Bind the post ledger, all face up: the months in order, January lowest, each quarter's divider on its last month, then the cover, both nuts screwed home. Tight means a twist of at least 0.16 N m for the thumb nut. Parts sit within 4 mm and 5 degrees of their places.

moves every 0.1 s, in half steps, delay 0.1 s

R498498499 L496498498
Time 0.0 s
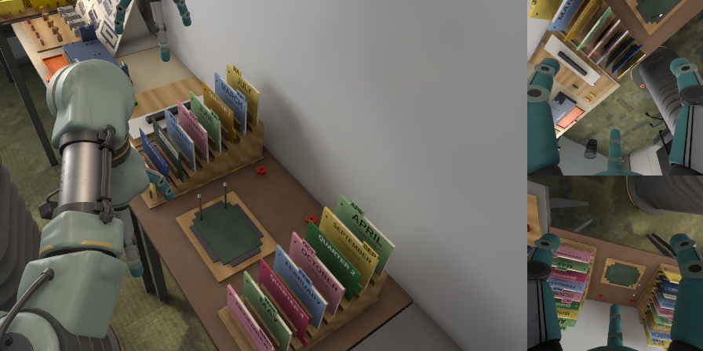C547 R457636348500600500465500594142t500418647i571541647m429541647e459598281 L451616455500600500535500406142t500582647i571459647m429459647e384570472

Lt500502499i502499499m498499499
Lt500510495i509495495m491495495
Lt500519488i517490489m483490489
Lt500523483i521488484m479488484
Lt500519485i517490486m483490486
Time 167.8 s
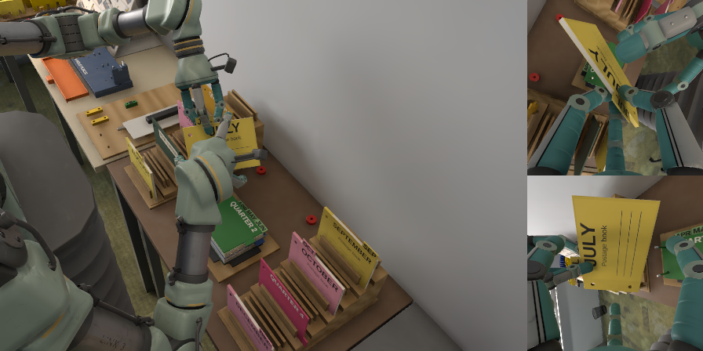C547 R485656410500554584474581448138t500423647i566539647m433539646e473671310 L479652426526582449500448415000t500513646i504497646m494497645e398627466

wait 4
L501498498
hold
hold
hold
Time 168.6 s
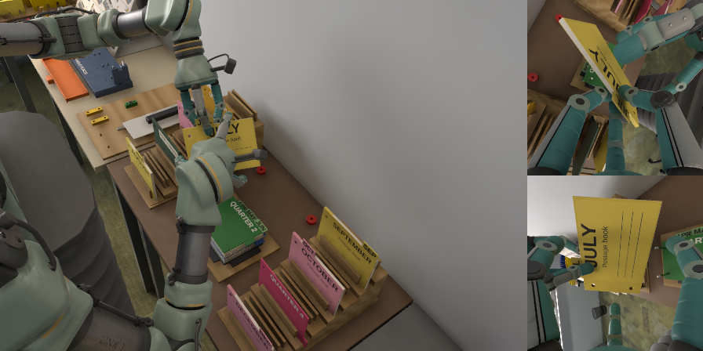C547 R485656410500554584474581448138t500423647i566539647m433539646e472671310 L479652425526582449501447415000t500513646i504497646m494497645e398627466

hold
R498500504496500504500
R494502513492502507500
R492510525488502510500
R490516533489502508500
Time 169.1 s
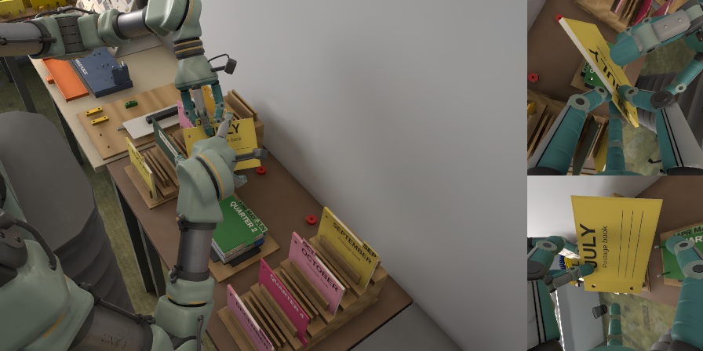C547 R485656411499556583472580446138t500423647i566539647m433539646e473671311 L479652425526582449501447415000t500513646i504497646m494497645e398627466

R491516531
R494514526496502503500
hold
R499504506
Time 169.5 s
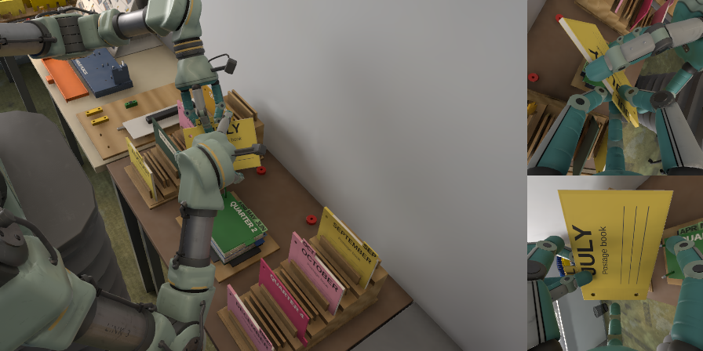C547 R484659416498559581469577443138t500423647i566539647m433539646e473670316 L480652425526582449501447415000t500513646i504497646m494497645e398627466

hold
hold
R499498497
Re496500504
hold
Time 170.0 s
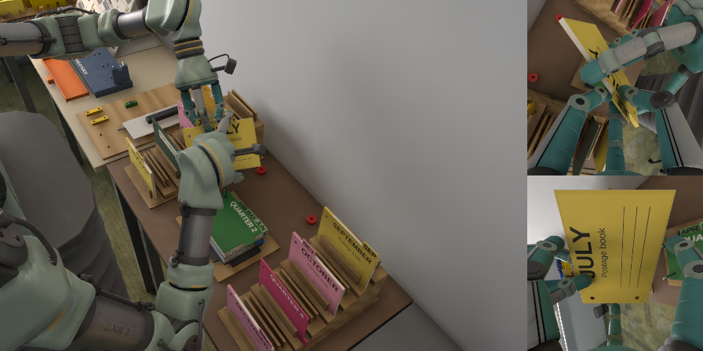C547 R484660417498559581469576444138t500423647i566539647m433539646e473670317 L479652425526582449501447415000t500513646i504497646m494497645e398627466

hold
hold
Rt500503500i496498500m504498500
Rt500506501i493496501
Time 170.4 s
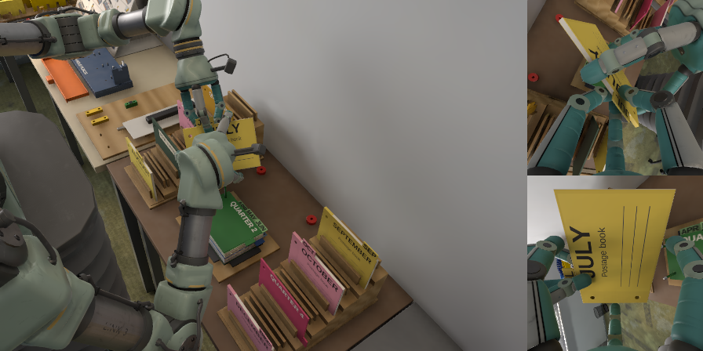C547 R484660417498559581469576444138t500423647i566538647m433538646e472670317 L479652425526582449501447415000t500513646i504497646m494497645e398627466

Rt500506501i493496501m504498500
Rt500506501i493496501m504498500
Rt500505500i494496500m503498500
Rt500504500i494496500
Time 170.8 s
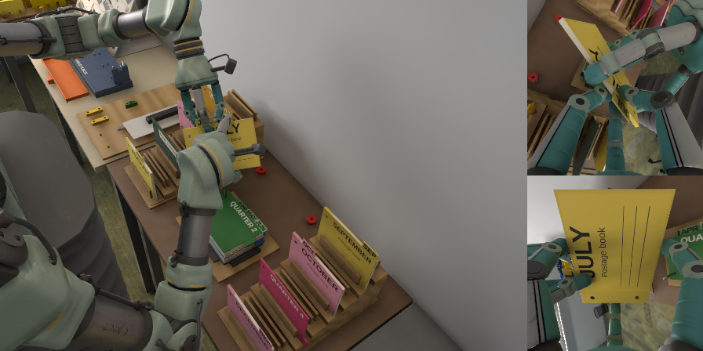C547 R484660417498559581469576444124t500430648i559534647m438536647e472670317 L479652425526582449501447415000t500513646i504497646m494497645e398627466

Rt500504500i493495500
Rt500505500i491493501
Rt500506500i490492501
Rt500508500m501500500
Rt500510501m502500501
Rt500513501
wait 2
L502498496t500487493i483510488m516509489
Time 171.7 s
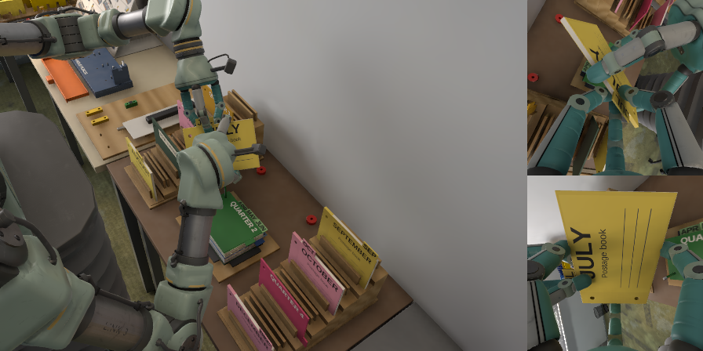C547 R484660417498559581469576444119t500434647i556535647m440535647e472670317 L479652425526582449500447415000t500513646i504497646m494497645e398627466

Lt500499500i499500500m501500500
R500500496 L502500496t500501500i501499500m499499500
R498500495 L500500496t500502500i502499500m498499500
R498502495 Lt500503499i503499499m498499499
R499502493 Lt500508499i510495499m492496499
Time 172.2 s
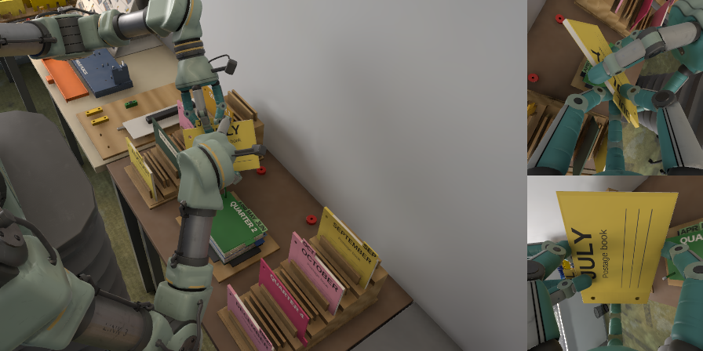C547 R484660417498559581469576444119t500435647i557536647m440536647e472670317 L480653425526582449501447415006t500516647i506495647m492495646e399627466

R502508487499502502500 L496490500t500510500i514493500m490494500
R505514480496506503500 L491480509t500505500i511494500m491495501
R512522472487516509500 L474468521504508500500t500500501i506497501
R514528467478528513500e495502506 L455462531512516499500e478468522
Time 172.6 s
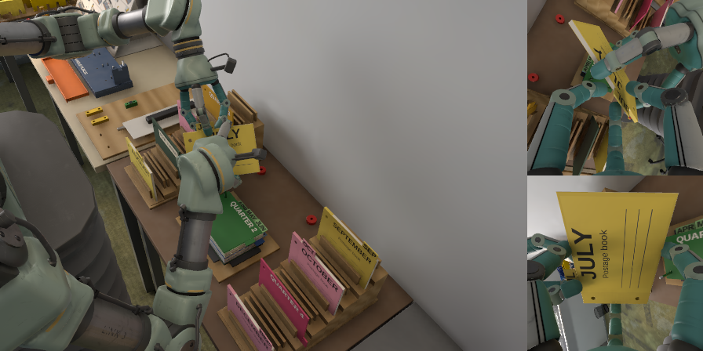C547 R484662415499560580467576443119t500435647i557536646m440536647e471671315 L479652426526582449501447415028t500524646i518489646m483490646e398627466

R516530463467542522500e497498530 L425468539523530498500e463462529
R518530464458554526500e496492549 L401482542533544496500t500499500e447464530
R519528462452560530500e500486563 L381496541540554495500e436464531
R522528464449564531500e504480569 L373510540544562497500e429470527
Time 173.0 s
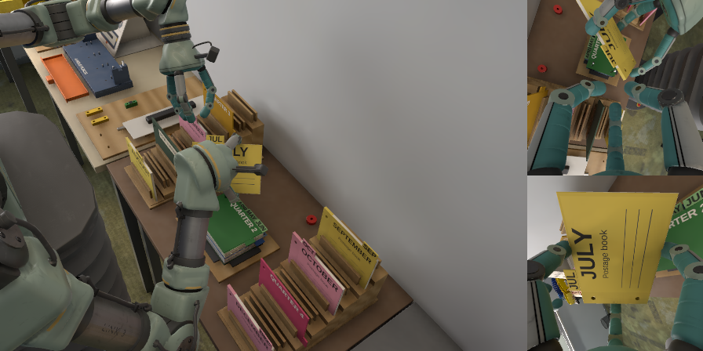C547 R487667410507573568447561441119t500435647i557536646m440536647e470671317 L468648432520587455486457411028t500522647i519489647m481490646e393622470

R522528464449564531500e525470562 L377528537546564498500e428484518
R525530463449564531500e572452540 L385546534548566497500e430502510
R527530464449564531500e622426516 L397568532548566497500e434522498
R529532461449564531500e654400500 L407584530548566497500e434540489
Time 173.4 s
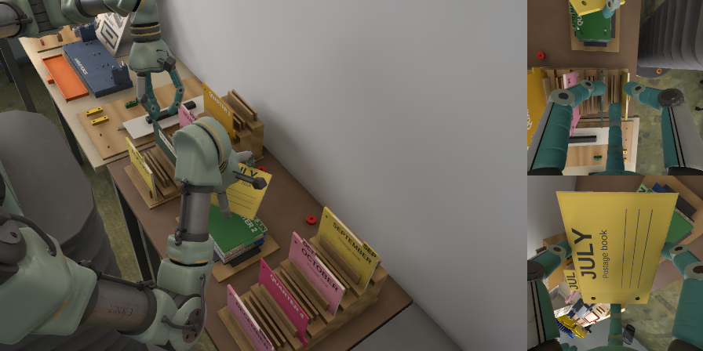C547 R490673404512589543421535450119t500435647i557536646m440536647e473667326 L450653439510596472456479413028t500522647i519489647m481490646e382619474

R528538462449564531500e650388499 L414596529548564497500
R524544465452560530500e623392503 L420600527546562498500
R517554475458554526500e581418511 L429600523539554497500
R510560485467544522500e545448518 L443596516532544498500
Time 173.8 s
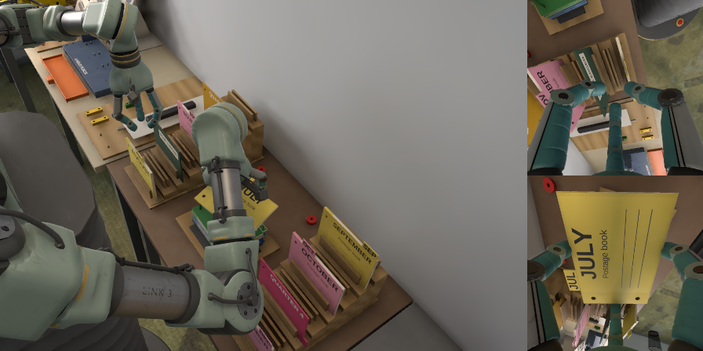C547 R494680399507599516405511472119t500435647i557536646m440536647e495653326 L437667444506600494429500430028t500522647i519489647m481490646e371625472

R503556495477532515500 L462582510521528499500
R499546497484522510500 L478564505513516500500
R498528499 L491538500
R499514497496506503500
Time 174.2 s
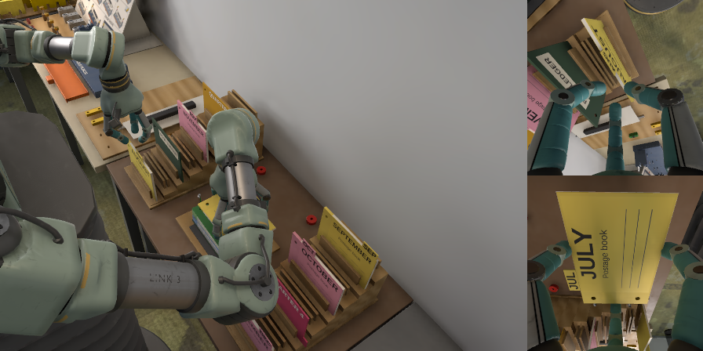C547 R494688397500600502401500488119t500435647i557536646m440536647e500646328 L431680446507600504419508443028t500522647i519489647m481490646e362635466

R499504497499502502500
hold
hold
hold
R491496509 L499512497
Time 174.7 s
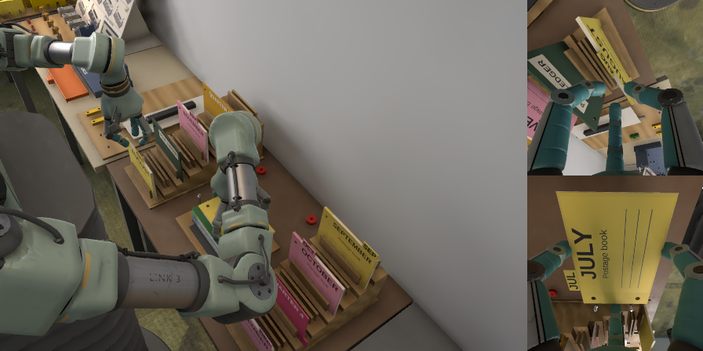C547 R494690397499600500401499490119t500435647i557536646m440536647e500647328 L430682447507600505418509443028t500522647i519489647m481490646e361637465

R484496523 L499526497
R474496539 L499542497
R471496546 L499548497
R471496544503502499500 L499544497
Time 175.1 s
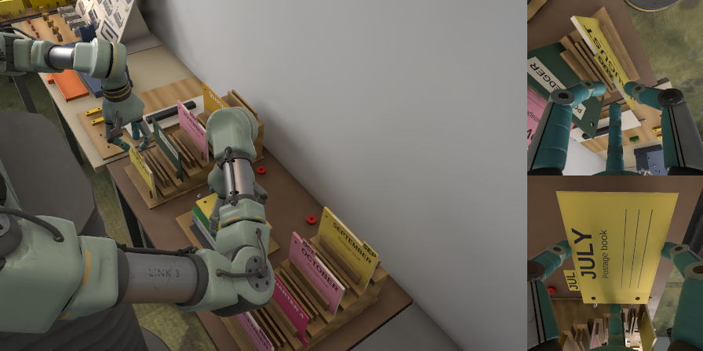C547 R492690401499600500401499490119t500435647i557536646m440536647e498646331 L430686447507600505418508443028t500522647i519489647m481490646e360639464

R476496535 L499536497
R482498522
R489500513 L500510496
hold
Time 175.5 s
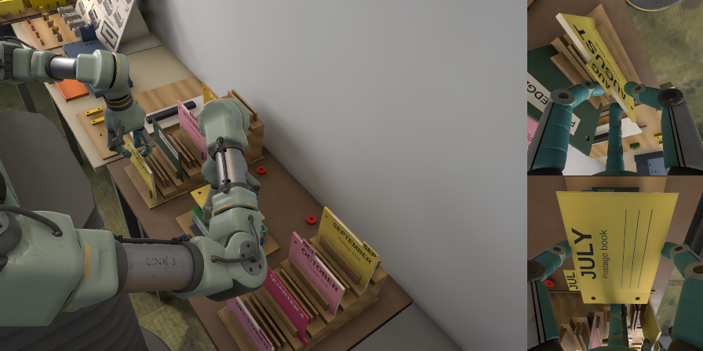C547 R489690407499600501400499491119t500435647i557536646m440536647e496646337 L430692447507600505418508443028t500522647i519489647m481490646e359643461

R498502499
R499502497
R499504497
R499504497
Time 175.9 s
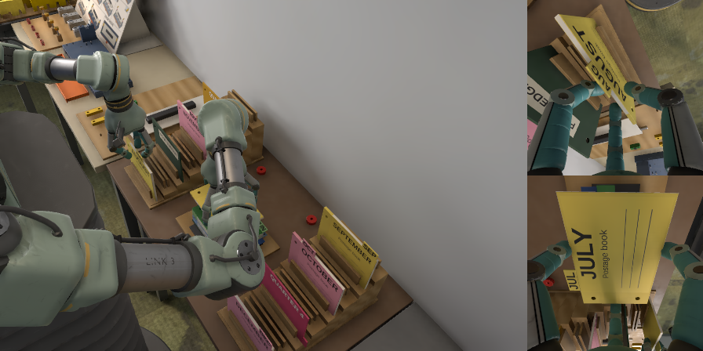C547 R488690407499600501400499491119t500435647i557536646m440536647e495646338 L430692446507600505418508443028t500522647i519489647m481490646e359643460

R499504497
hold
hold
hold
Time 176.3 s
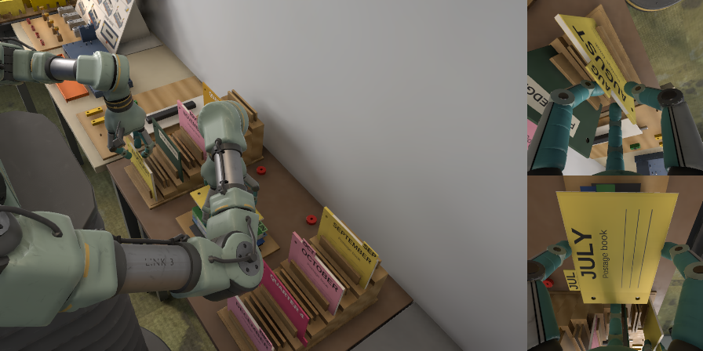C547 R488691407499600502400499491119t500435647i557536646m440536647e494647338 L430692446507600505418508443028t500522647i519489647m481490646e359643460

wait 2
R499514497e483514503 Lt500495500i496502500m503502500
R499534497 Li495503500m504502500
R499556497 Lt500495500
R499566497 Lt500495500i495503500m504502500
